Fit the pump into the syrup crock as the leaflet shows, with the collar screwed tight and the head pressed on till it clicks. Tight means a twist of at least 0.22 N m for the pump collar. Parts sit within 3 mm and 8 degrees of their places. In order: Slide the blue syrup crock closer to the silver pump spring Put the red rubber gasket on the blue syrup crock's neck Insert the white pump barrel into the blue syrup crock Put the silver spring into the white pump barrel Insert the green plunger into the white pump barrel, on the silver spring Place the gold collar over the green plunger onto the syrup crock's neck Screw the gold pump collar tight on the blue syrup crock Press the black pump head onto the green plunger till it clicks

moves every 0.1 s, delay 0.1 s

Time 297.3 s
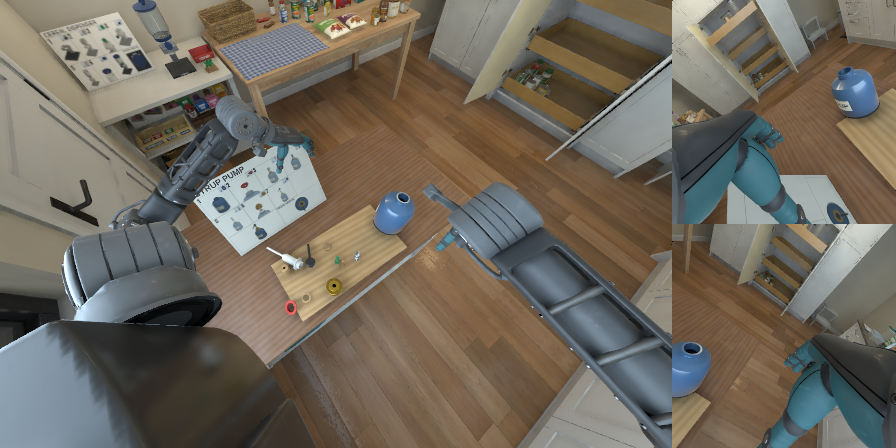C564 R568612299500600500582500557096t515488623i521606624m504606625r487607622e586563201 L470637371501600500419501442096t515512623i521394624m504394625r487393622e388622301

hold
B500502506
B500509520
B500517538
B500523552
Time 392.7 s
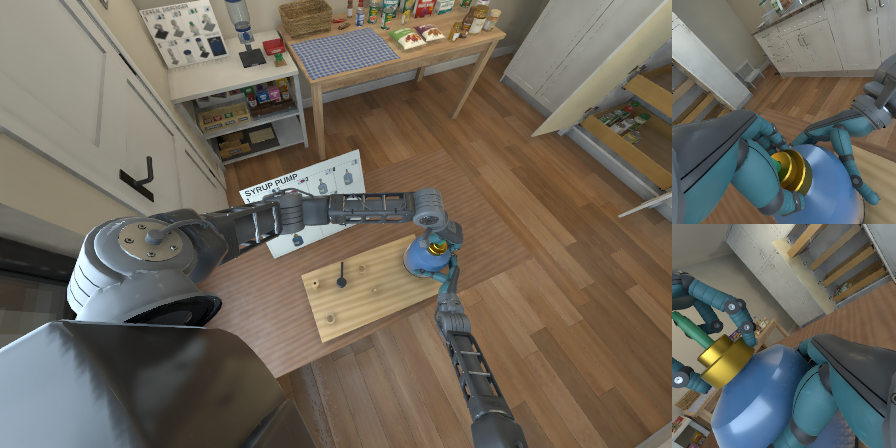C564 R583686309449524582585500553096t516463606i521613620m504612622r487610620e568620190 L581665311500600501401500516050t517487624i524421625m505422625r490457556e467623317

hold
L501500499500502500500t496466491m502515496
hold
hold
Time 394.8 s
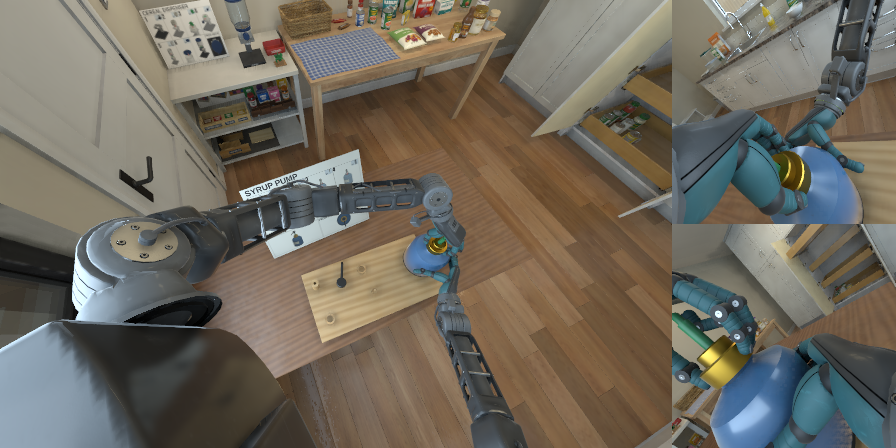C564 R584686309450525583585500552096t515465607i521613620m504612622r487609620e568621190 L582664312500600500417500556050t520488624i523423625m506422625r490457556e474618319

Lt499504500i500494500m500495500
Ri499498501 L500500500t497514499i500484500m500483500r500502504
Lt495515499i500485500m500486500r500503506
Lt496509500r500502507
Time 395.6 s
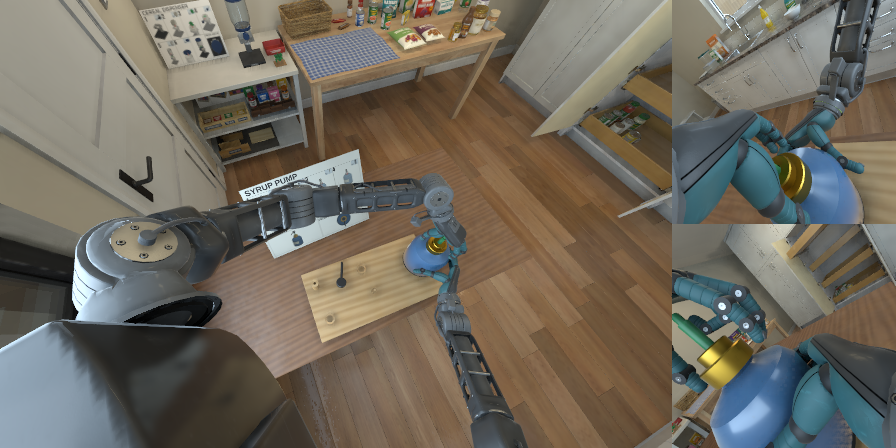C564 R584686309449524583585500552096t515465607i520613620m504612622r487609620e568621190 L582664311500600500418501557082t515503624i523405625m506406625r490460565e474618319

R498499499t499500500i500501499m500501499r500501499 L500470501
R505496489t501500500i500503498m500503498r500503498 L500455501
R512492477t501500500i500505497m500505497r500504497 L497449500
R517487466i500516487m500517487r500519486 L481463494500498500500
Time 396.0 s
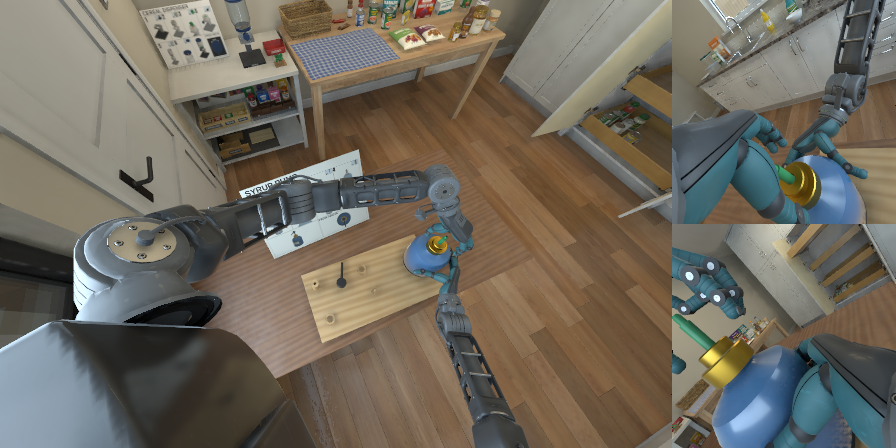C564 R584686308449524582585500553096t515465607i520615619m503614621r487611619e569620189 L581653311500600500418500557081t515502624i523405625m506406625r490460566e474615321

R516481462499499500500t500499499m500515488r500517488 L463485489500497501500t500497500i500501500m501501500
R510477462499499499500i500509491 L449508486500496501500t500492501i500503500m500503500r500500499
R506473464499499499500i501502497r501505496 L447521485500496500500t500495500i500505500m500505500r500500501e445513509
R503476469499500499500i501500500 L447530485500496500500t500492500r500500499
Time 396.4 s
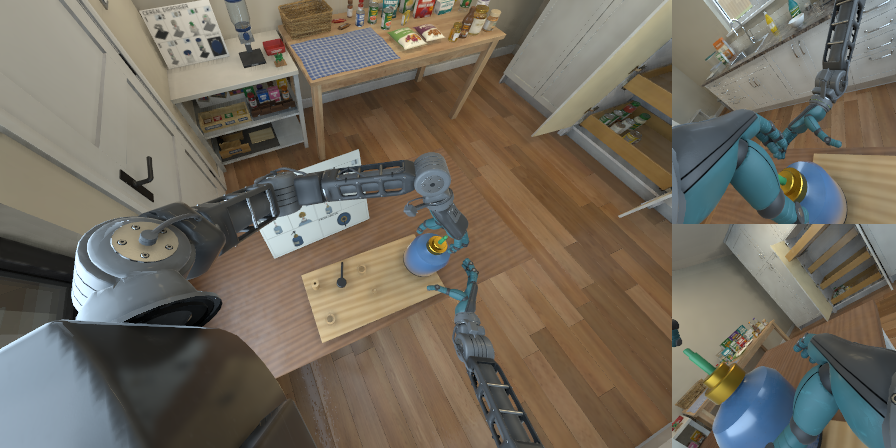C564 R591678292449526582585500553096t516464606i521630607m503630609r487628607e578614171 L568644308500600500416500554077t515499624i523406625m506407625r490460566e462616326

R502480476499500499500 L448532485499496501500t500498500i500504500m500504500r500500501
R501489487 L449532486499497501500t500494500i500504500m500503500r500500499
R501496496m501500500 L450533486500497501500t500498500i500504500m500504500r500500501
L451535487500497500500t500494500r500500499
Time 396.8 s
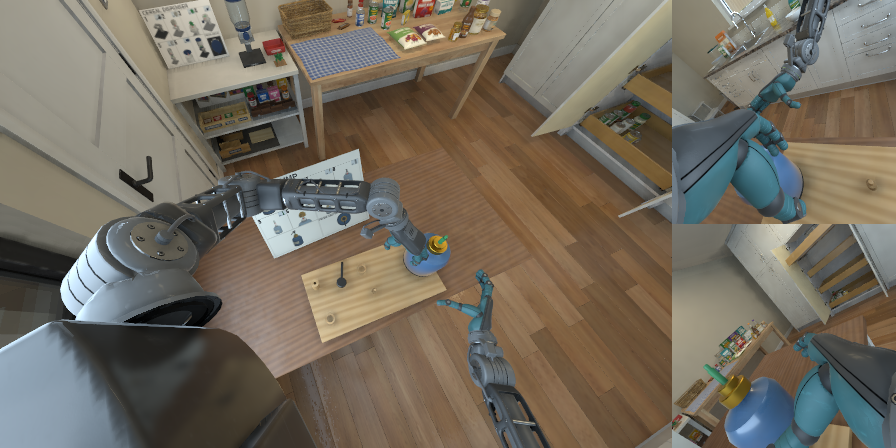C564 R592670282449528582585500553096t516464606i521630607m503630608r488631605e581610157 L546657301500600500413500549066t515493624i523412625m506412625r490460566e437620328

L452536487499497500500t500498500i500504500m500504500r500500501
L452536487499496500500t500495500m500502500r500500499
R500500500 L454536487500496500500t500489499i500506500m500505499r500500498
L457536487500497501500t500498500i500501500m500501500r500500501
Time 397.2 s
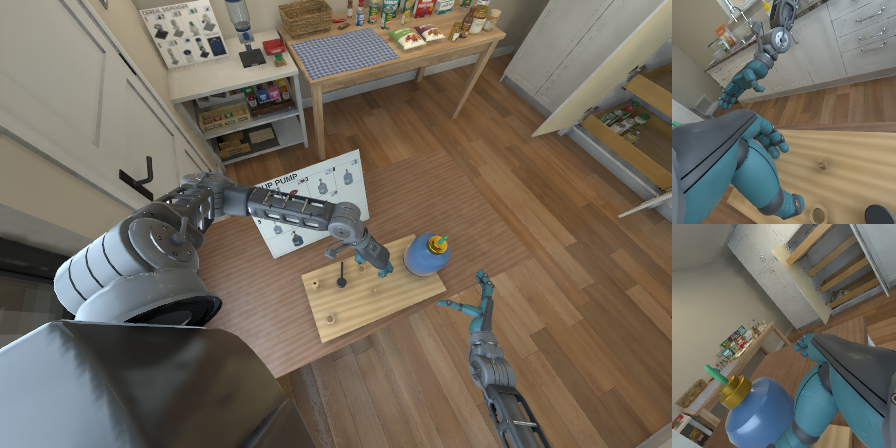C564 R592670282449528582585500553096t516464606i521630607m504630608r488631605e581609157 L525673296501600500410500544057t516488624i523416625m506416625r490460566e416617325

L462535489500497501500t499504500m500501500r500500501
L471530492
L479525495500498500500t500504500
L490514498
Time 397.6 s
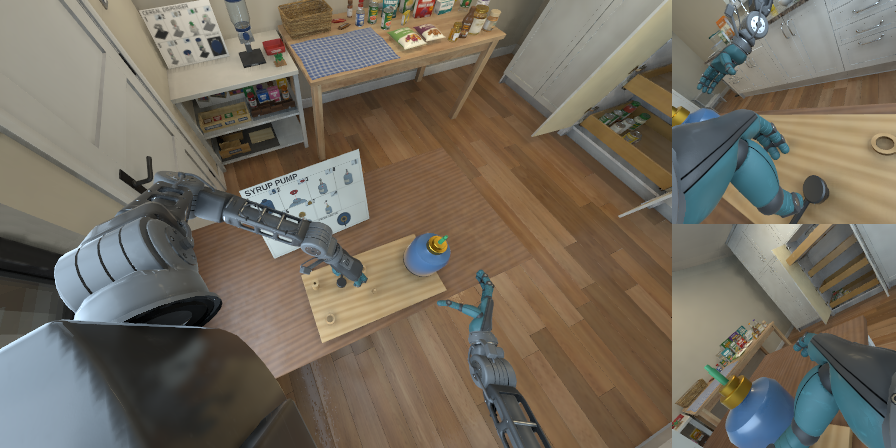C564 R592670282449528581585500553096t516464606i521630607m504630608r488631605e581609157 L509687291500600500408500540054t515487624i523418625m506418625r490460566e404613322

L497505499
hold
hold
hold
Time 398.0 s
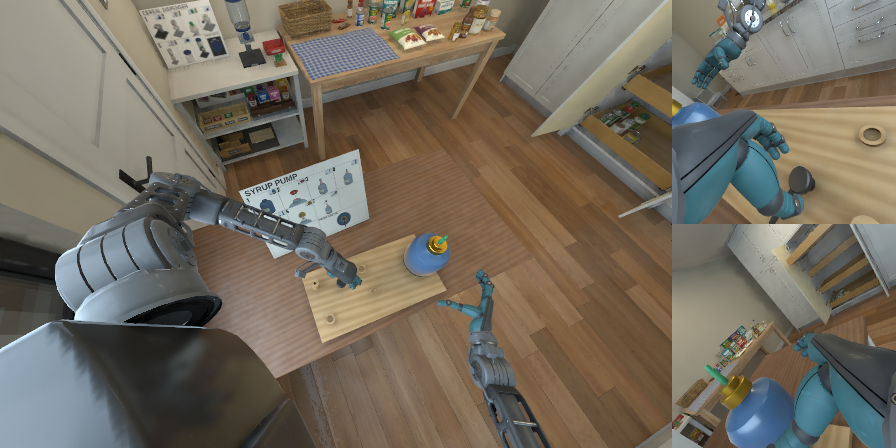C564 R592670282449528582585500553096t516464606i521630607m504630608r488631605e581609157 L506691290500600500408500539056t515488624i523418625m506418625r490460566e402612321

hold
L501507501492500502500
L501514503486500503500
L502516504490500501500
L500515500496500500500t500499500i500501500
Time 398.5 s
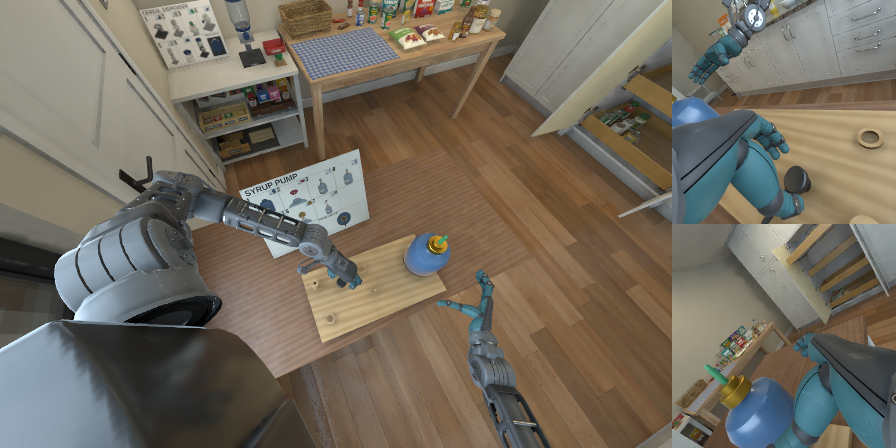C564 R592670282449528582585500553096t516464606i521630607m504630608r488631605e581609157 L507694291498599490408502539056t515488624i523418625m506418625r490460566e405612323

L499513497t500494500i500503500m500502500r500500499
L500510498t500499500i501500500m500500501r500500501
Lt500495500i500502500m500502500r500500499
L500502500t500501500i500501500r500500501
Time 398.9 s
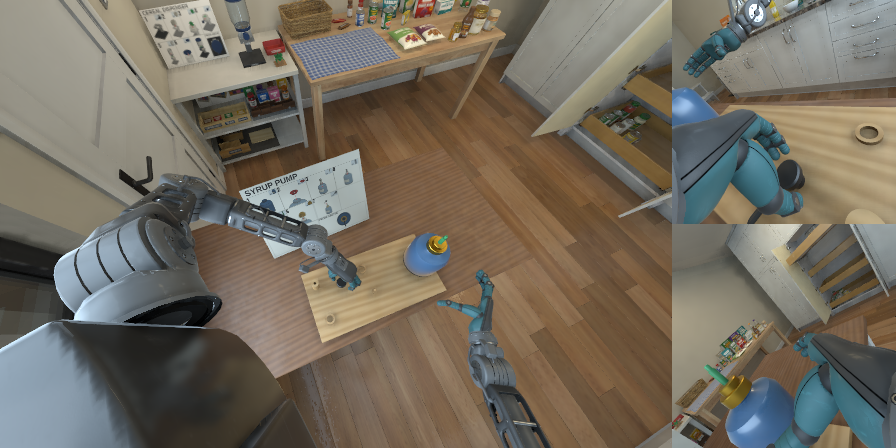C564 R592670282449528582585500553096t516464606i521630607m504630608r488631605e581609157 L507699290498599486408503539051t515485624i523419625m506419625r490460566e406615322

Li500501500
Lt500496500i500505500m500505500
hold
Li500505500m500504500
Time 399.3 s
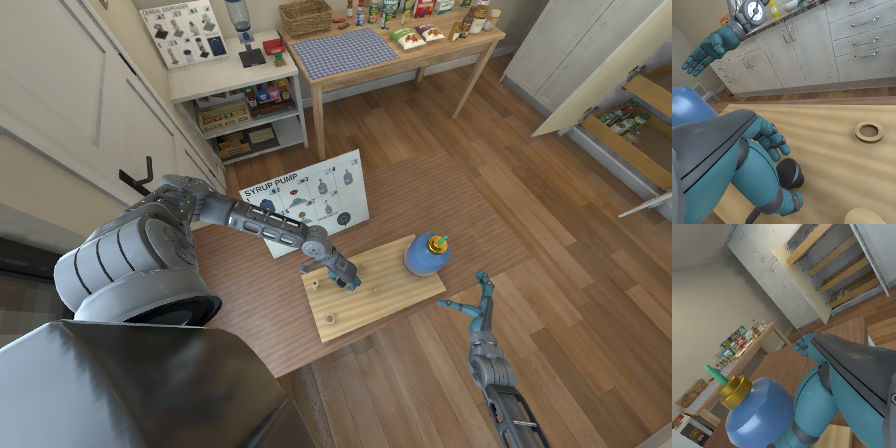C564 R592670282449528582585500553096t516464606i521630607m504630608r488631605e581609157 L507700290498599487408503539046t515483624i524422625m506422625r490460566e406615322

Lt500496500i500505500m500504500
Lm500504500
Lt500496500i500504500m500504500
Lt500496500i500504500m500504500
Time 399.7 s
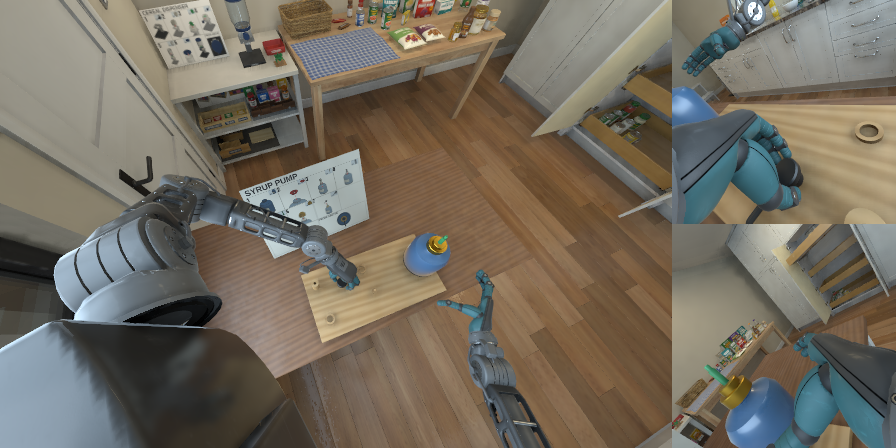C564 R592670282449528582585500553096t516464606i521630607m504630608r488631605e581609157 L507700290498599487408503539036t515479624i523428625m506427625r490460567e406615322

Lt500496500i500504500m500504500
Lt500501500i500499500m500504500
Li500499500m501501500
Lt500491498i500504499m500502499r500500499
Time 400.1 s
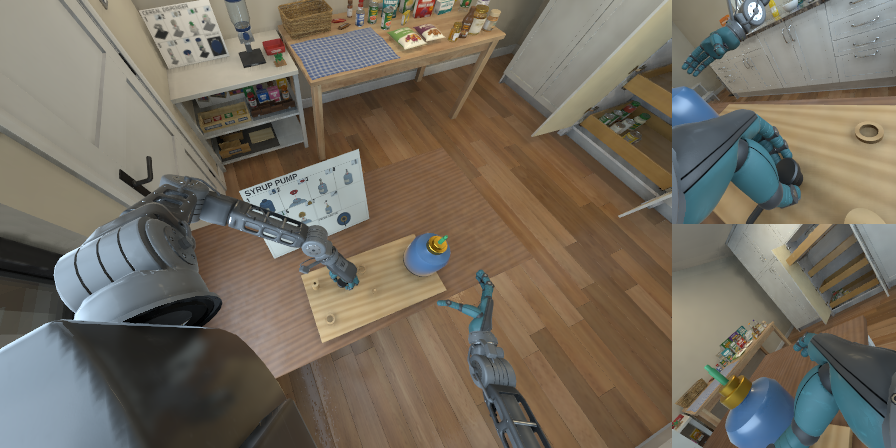C564 R592670282449528582585500553096t516464606i521630607m504630608r488631605e581609157 L507700290498599487408503539033t515478625i524430625m506431625r490460567e406615322

Lt501483496i499508498m500505498r500500497
L500498500t500489498i499505499m500503499
L500494501t501489498i499506499m500505499r500500497
L500490502t501487497i499507499m500506498r500500497
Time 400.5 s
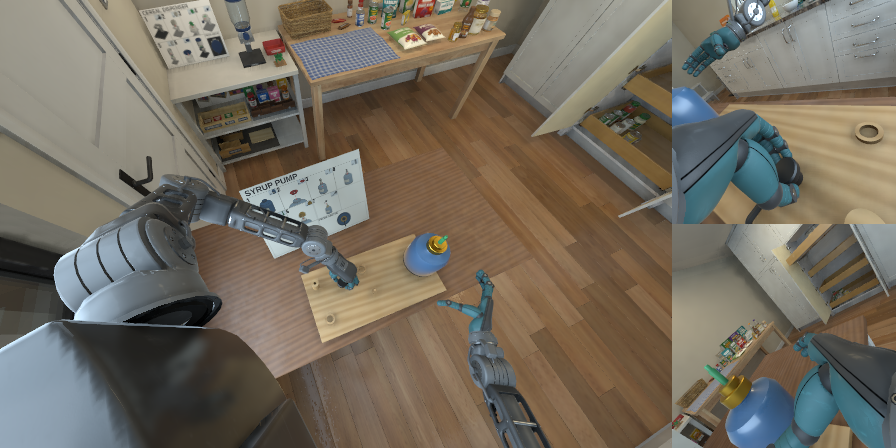C564 R592670282449528582585500553096t516464606i521630607m504630608r488631605e581609157 L507699290498599487408503539030t515476624i523430625m506431625r490460564e406615322

L500486502t502486497i499508499r500500497
L501488501t502485497m500507498r500500497
L500494501i499508498r500499497
hold
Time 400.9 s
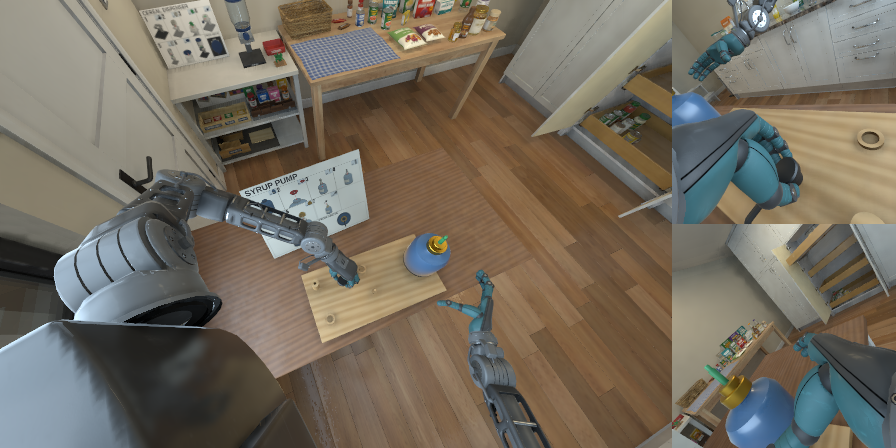C564 R592670282449527582585500553096t516464606i521630607m504630608r488631605e581609157 L507695291498599487408503539029t515475624i524431626m506431625r490460560e405612323

Lr500499497
hold
hold
Lr500499499
hold
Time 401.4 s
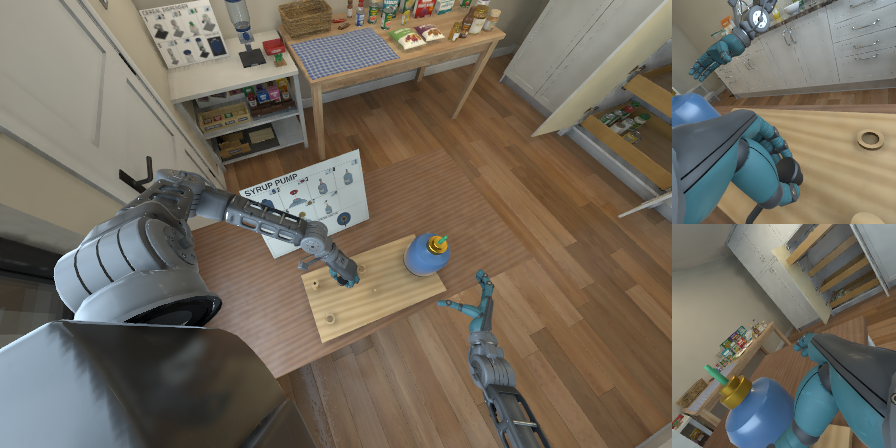C564 R592670282449528582585500553096t516464606i521630607m504630608r488631605e581609157 L507694291498599487408503539029t515476624i523431625m506431625r490458556e405612323

L501500499
hold
L500500500
hold
L500498500
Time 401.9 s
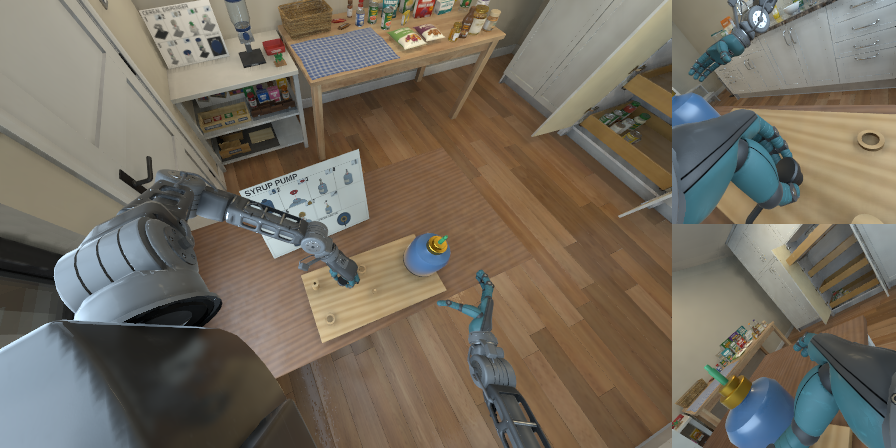C564 R592670282449528582585500553096t516464606i521630607m504630608r488631605e581609157 L507694291498599487408503539029t515476624i523431625m506431625r490458556e405612323

L505488501500499500500
L512476503501498500500
L522466507502496500500
L531461508502495500500
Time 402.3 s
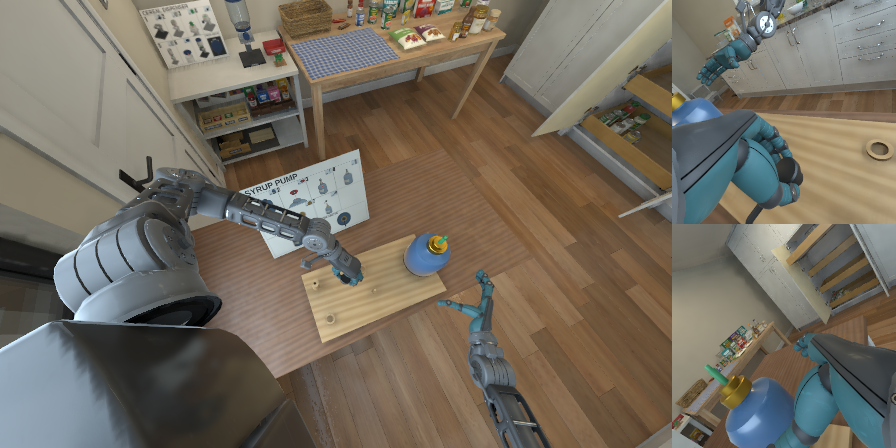C564 R592670282449527582585500553096t516464606i521630607m504630608r488631605e581609157 L510688291498599487407503537029t515476624i523431625m506431625r490458556e406612324

L538458509502495500500
L541459510502495500500
L542460512502495499500
L542462512502495499500
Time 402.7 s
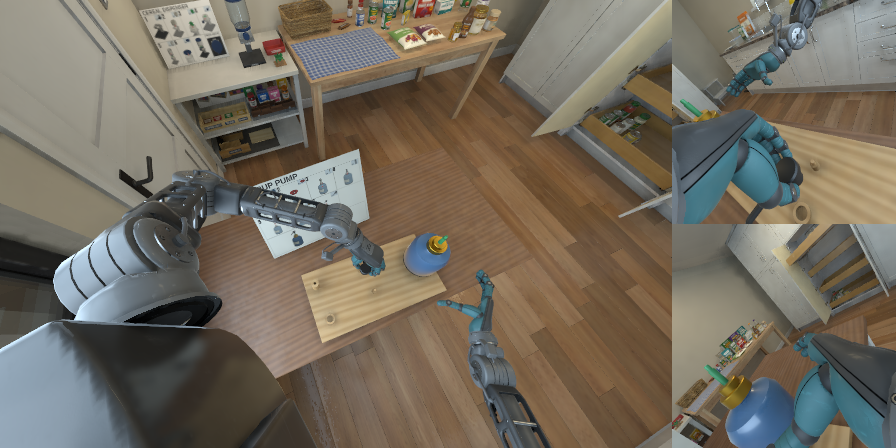C564 R592670282449528582585500553096t516464606i521630607m504630608r488631605e581609157 L527670296499600490405502530029t515475624i524431625m506431625r490458556e414615326

L543463511502495500500
L545463511503495500500
L546464512503495500500
L546466513503494500500
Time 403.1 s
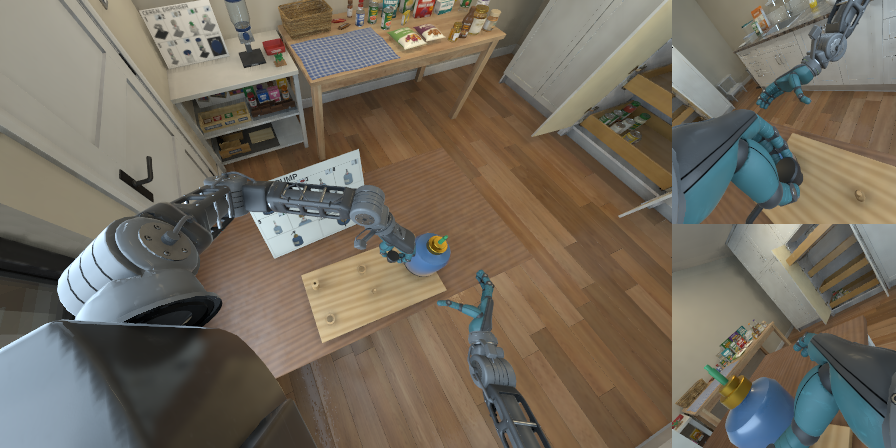C564 R592670282449527582585500553096t516464606i521630607m504630608r488631605e581609157 L545654301500600493403501523029t515475624i524431625m506431625r490458556e431619327

L546467512502494500500
L547468512503494499500
L548470513503494499500
L548474513503494500500
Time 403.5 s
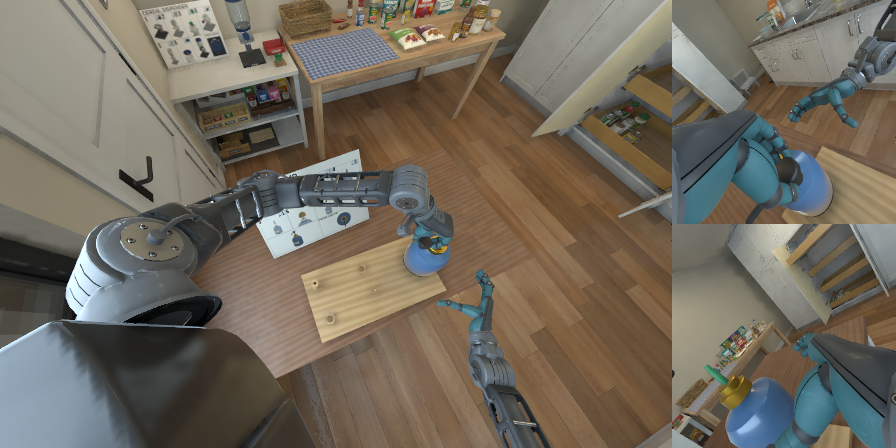C564 R592670282449527582585500553096t516464606i521630607m504630608r488631605e581609157 L565640306500600497401501514029t515475624i524431625m506431625r490458556e453619327

L543485511503494500500t502483496i499509498m499508498r500499500
L535498509503495500500t502481495i499510498m499509497
L520507505t502479494i499511497
L507509502501498499500
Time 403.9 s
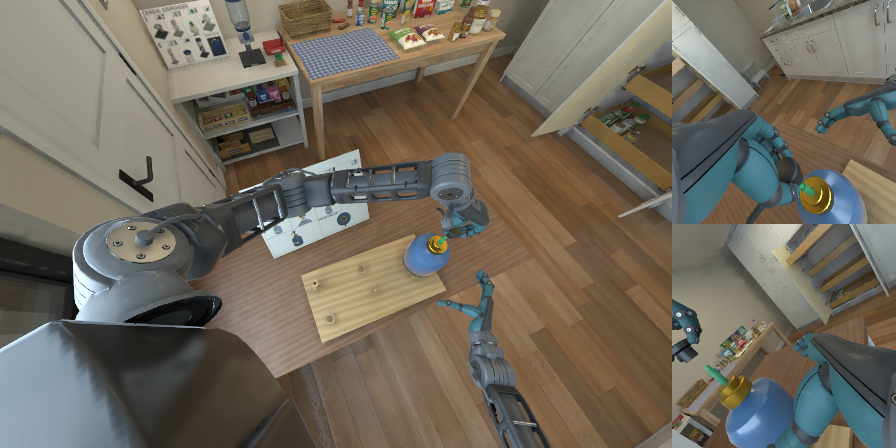C564 R592670282449528582585500553096t516464606i521630607m504630608r488631605e581609157 L582635311499600500400499507029t515475624i524431625m505432625r490457556e471614324

L499506500500499499500
hold
L500500500
hold
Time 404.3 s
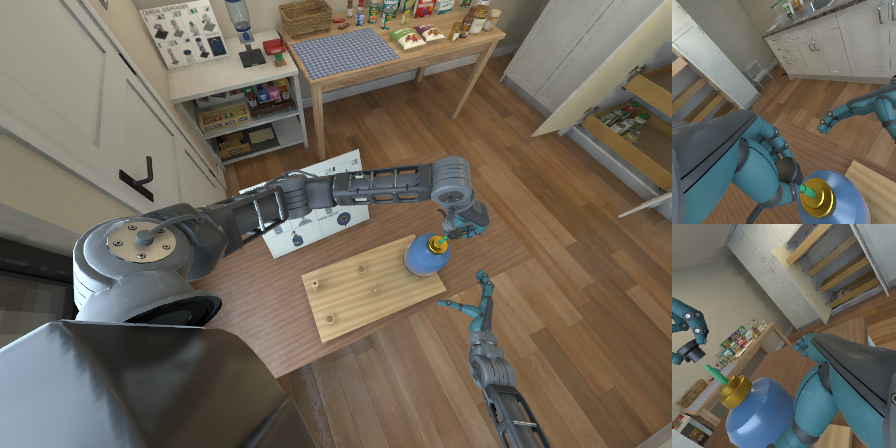C564 R592670282449528582585500553096t516464606i521630607m504630608r488631605e581609157 L582637311500600500400500506028t515475624i524431625m505432625r490457556e472614323

L499502500
L497505502501500499500
L495508505502499497500
L496508504
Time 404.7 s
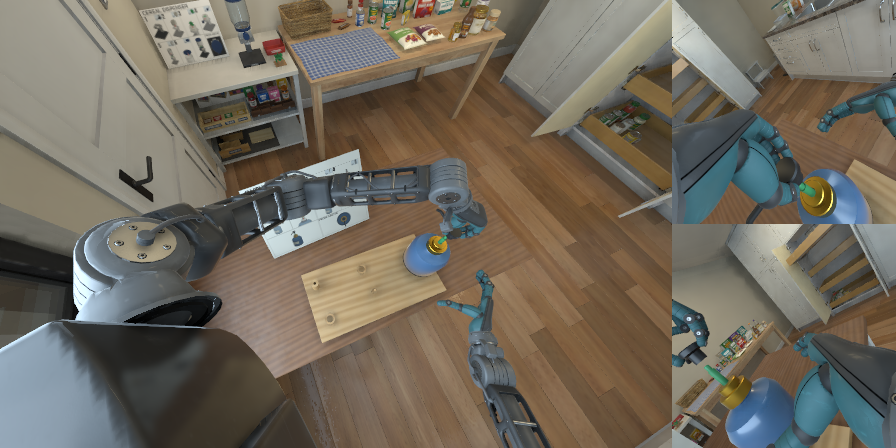C564 R592670282449528582585500553096t516464606i521630607m504630608r488631605e581609157 L582638312501600501400501506028t515475624i524431625m505432625r490457556e471615323

L499506501
L500506500
L500506500
L500504500
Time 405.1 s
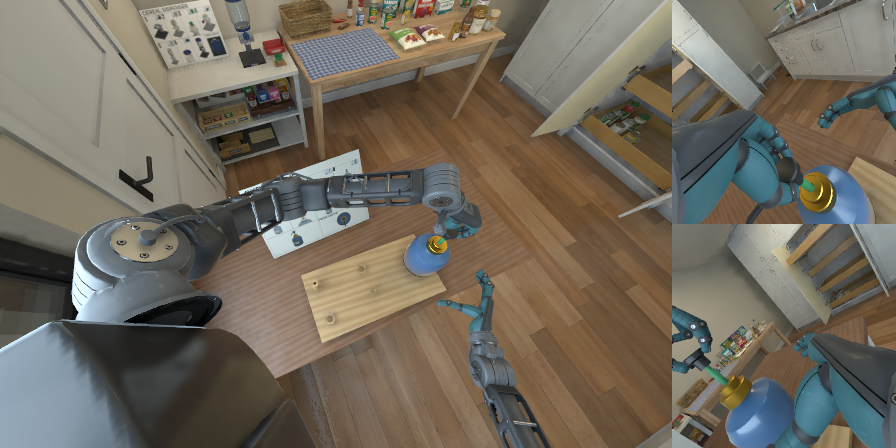C564 R592670282449528582585500553096t516464606i521630607m504630608r488631605e581609157 L581641313503600502400503505028t515475624i524431625m505432625r490457556e468616323

hold
hold
hold
L500504500
L500507500
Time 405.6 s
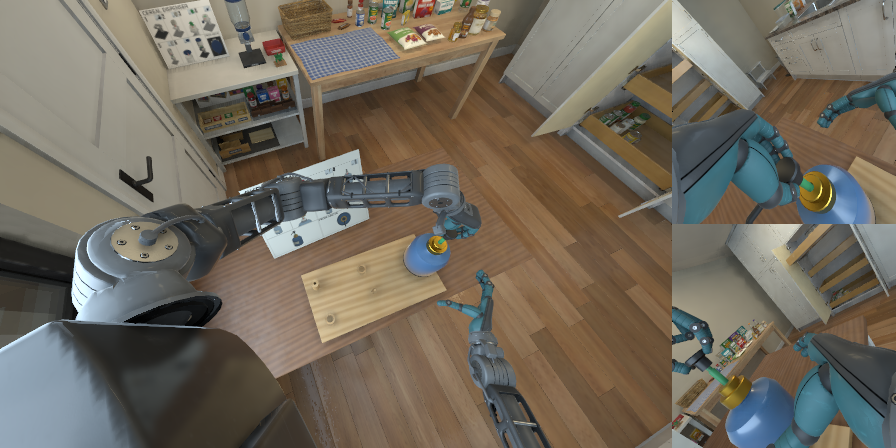C564 R592670282449528582585500553096t516464606i521630607m504630608r488631605e581609157 L581641313503600502400503505028t515475624i524431625m505432625r490457556e468617323

L499509500
L499510499
L498511499
L498512499
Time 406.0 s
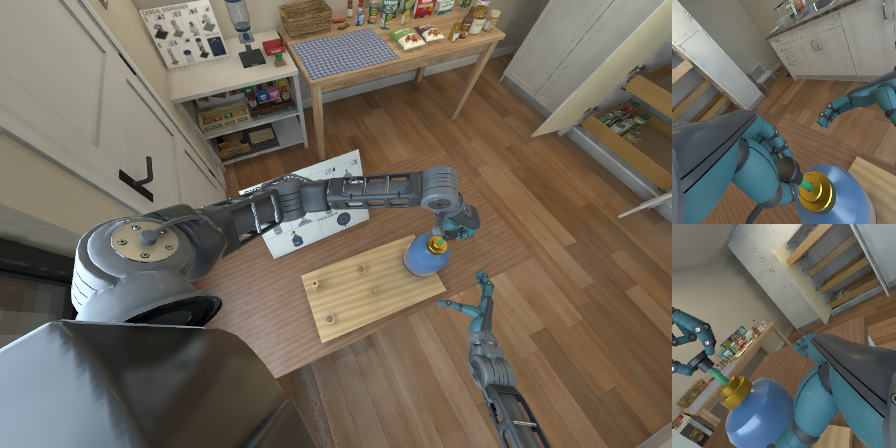C564 R592670282449528582585500553096t516464606i521630607m504630608r488631605e581609157 L582643313504600502400504505028t515475624i524431625m505432625r490457556e468617323

hold
L498507500
L498502500
L498497500
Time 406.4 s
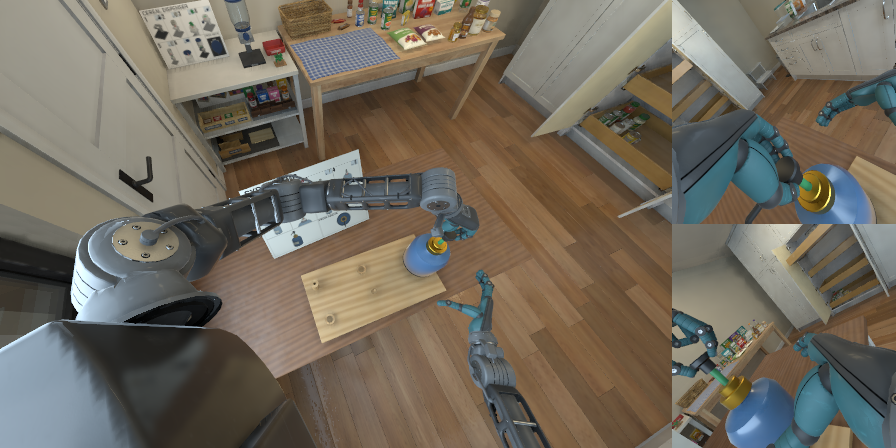C564 R592670282449528582585500553096t516464606i521630607m504630608r488631605e581609157 L582644313504600502400504505028t515475624i524431625m505432625r490457556e468618323

L499497499
Lt502483496i498510498m501507498
L500499500t501486496i499509498m501505498
Lt501486497
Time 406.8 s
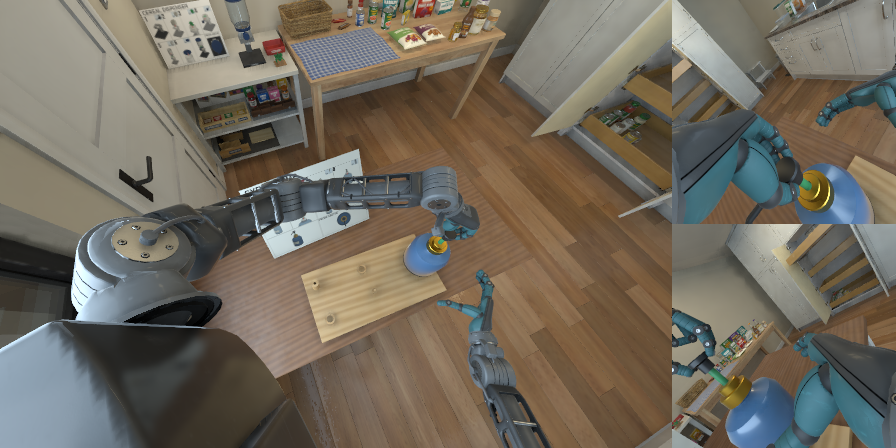C564 R592670282449528582585500553096t516464606i521630607m504630608r488631605e581609157 L581643312503600502400503505028t516475624i524431625m505432625r490457556e468617323

Lt501489498i499507499m500504499
Lt500496500i499502500m500502500
Lt500501500i499499500m500499500
Lt500503500i500497500m500497500
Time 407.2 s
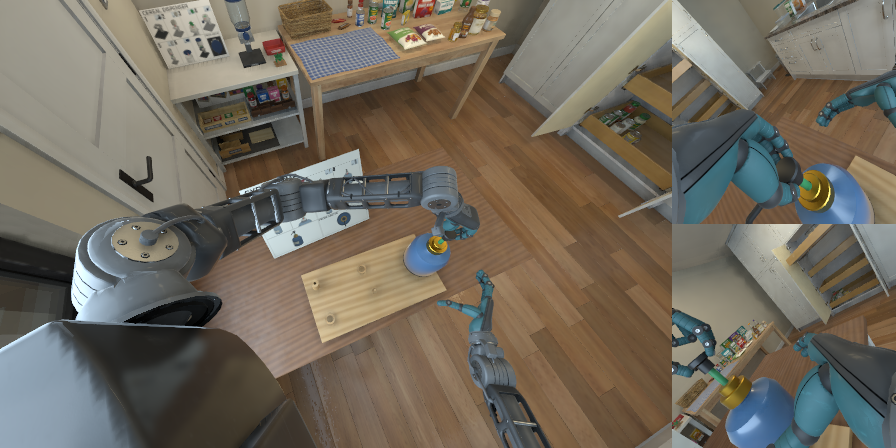C564 R592670282449528582585500553096t516464606i521630607m504630608r488631605e581609157 L581643313503600502400503505030t515476625i524431626m506431625r490457556e468617323

Lt500504500i500495500m500495500
Lt500516500i500483500m500483500r500502504
Lt500516500m500484500r500501505
Lr500501505
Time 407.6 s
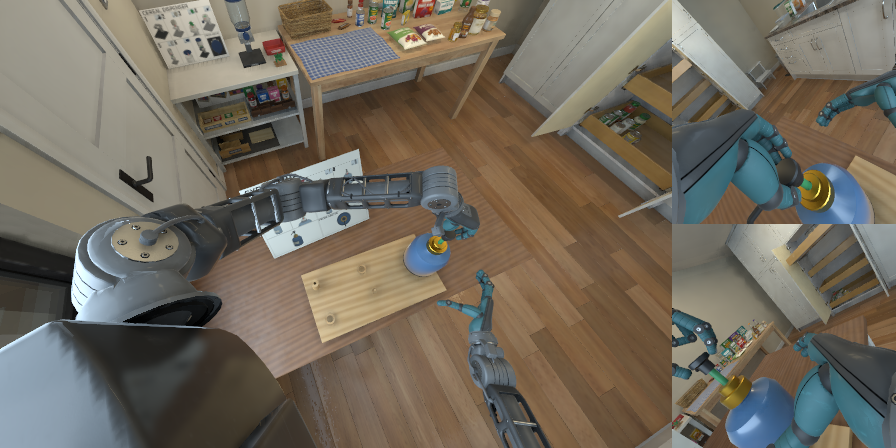C564 R592670282449528582585500553096t516464606i521630607m504630608r488631605e581609157 L581643313503600502400503505044t515482625i524423626m506424626r490457557e468617323

Lr500501505
Lr500501504
L500499500r500501504
L500491500
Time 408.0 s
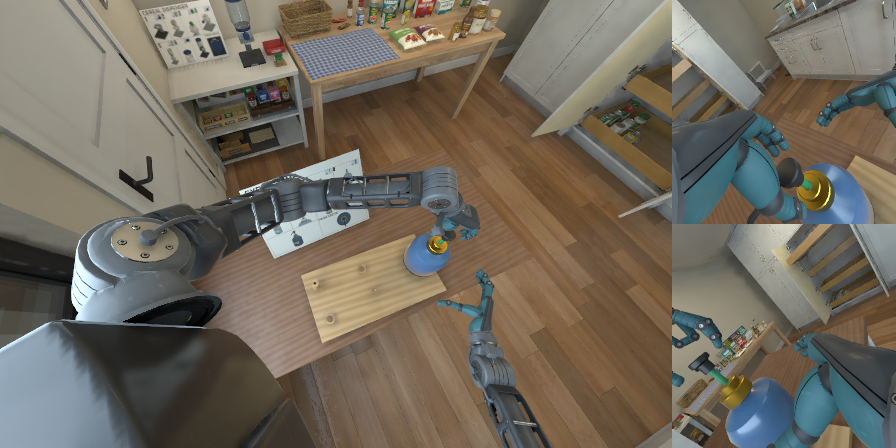C564 R592670282449528582585500553096t516464606i521630607m504630608r488631605e581609157 L581643313503600502400503505067t515494625i524412626m506413625r490459564e468617323

L500482500t500506500i500493500m500493500
L501472501t500508500i500492500m500491500
L500466500t500505500i500494500m500494500
L500466500t500508500i500493500m500492500
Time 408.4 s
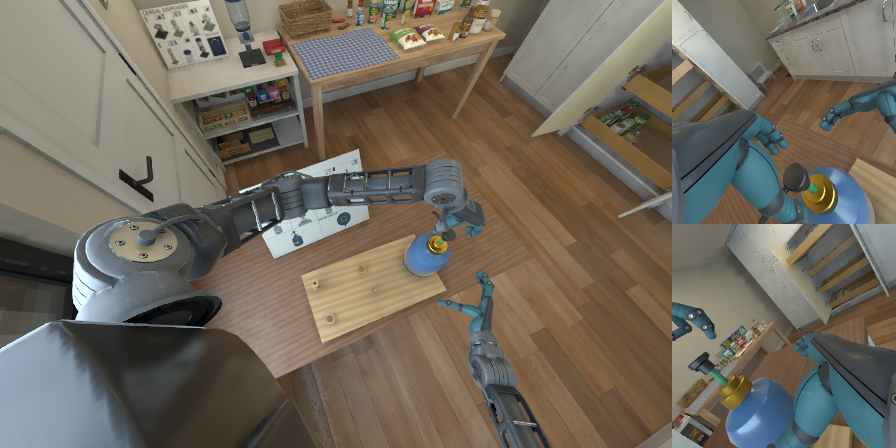C564 R592670282449528582585500553096t516464606i521630607m504630608r488631605e581609157 L581636313503600502400503505078t515500625i524407626m506407625r490459566e470615324

L500471500i500494500
L501483500
hold
hold
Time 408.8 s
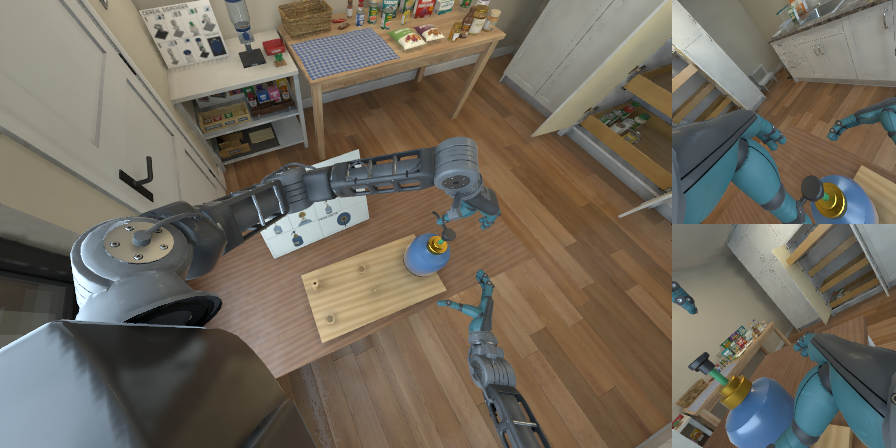C564 R592670282449527582585500553096t516464606i521630607m504630608r488631605e581609157 L581624313503600502400503505093t515507625i524399626m506400625r490459566e473611326

hold
hold
hold
hold
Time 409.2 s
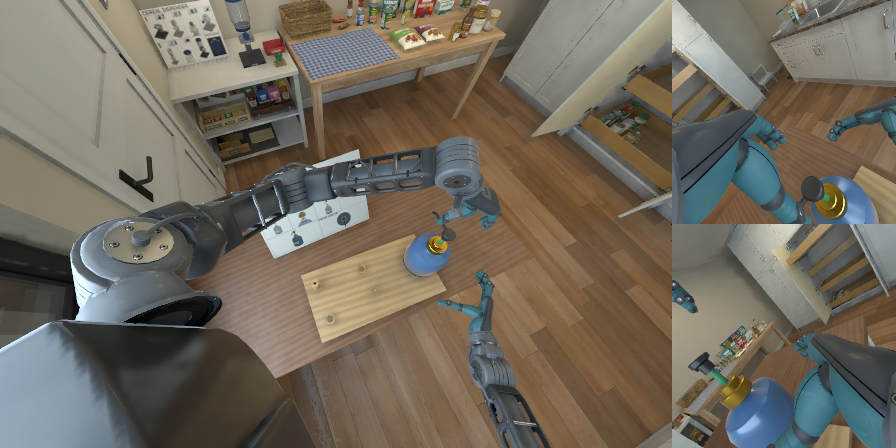C564 R592670282449528582585500553096t516464606i521630607m504630608r488631605e581609157 L581624313503600502400503505093t515507624i524399626m506399625r490459566e473611326

hold
hold
hold
hold
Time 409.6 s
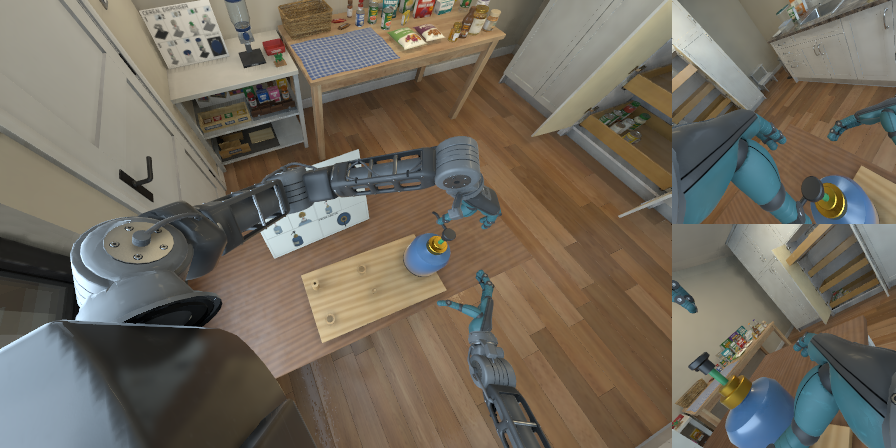C564 R592670282449528582585500553096t516464606i521630607m504630608r488631605e581609157 L581624313503600502400503505093t515507624i524399626m506399625r490459566e473611326

done
